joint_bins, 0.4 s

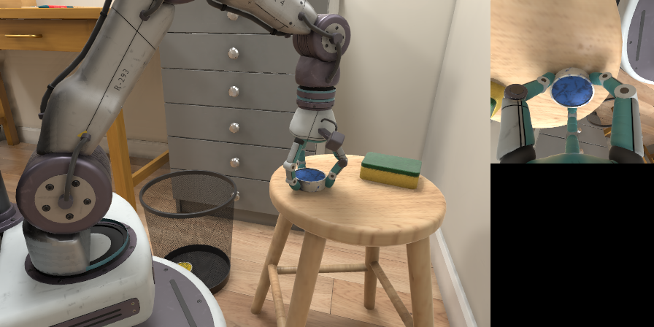R joints 6 25 95 60 -138, 422 -38 462, 0 0 -100, -67 74 0, 51, tips 0 -32 122, 28 16 122, -28 16 122. Torso joints 68. Camera 75 -459 719, 43 81 -39, 88 -47 0

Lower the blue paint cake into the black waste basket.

127 122 116 146 129 77 128 126 130 130 129 130 127 129 130 128
